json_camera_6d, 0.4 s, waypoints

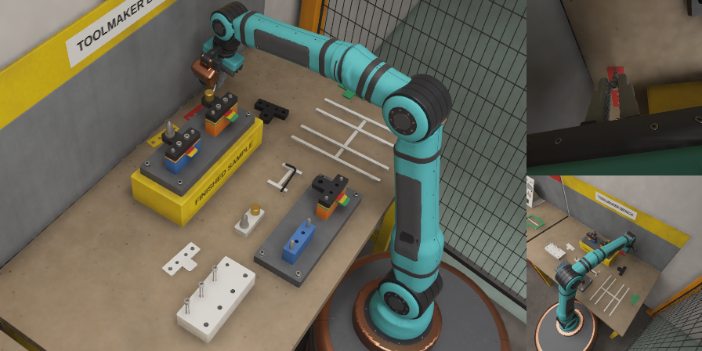R -131 -270 1817, -22 57 80, 81 56 -18, 12. Camera 1292, 7 -65 -76
{"arm": {"position": [-0.131, -0.270, 1.817], "rotation": [0.546, -0.606, 0.578, 0.809, 0.560, -0.178], "gripper": 0.012}}

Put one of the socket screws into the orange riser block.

{"arm": {"position": [-0.129, -0.273, 1.819], "rotation": [0.547, -0.607, 0.577, 0.810, 0.559, -0.179], "gripper": 0.000}}
